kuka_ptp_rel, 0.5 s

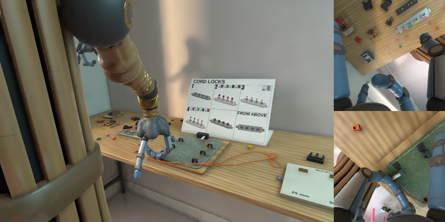R joints 10 -19 -24 86 -10 -66 116, 349 -99 20, 7 -1 -100, -15 -99 0, 0, tips 0 -7 164, 137 0 165, -1 9 164, -132 0 168. L joints 8 9 4 106 -1 -115 78, 578 342 344, 0 0 -100, 0 -100 0, 195, tips 0 110 179, 144 0 159, 0 -110 179, 26 0 114. Torso joints 726. Base. Camera -325 -431 419, 89 36 -27, 36 -93 -8

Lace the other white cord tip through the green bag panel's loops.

R: PTP_REL {A1 0.28, A2 0.31, A3 -0.38, A4 -0.93, A5 -0.11, A6 0.39, A7 1.09}
R: GRIP(0.3)
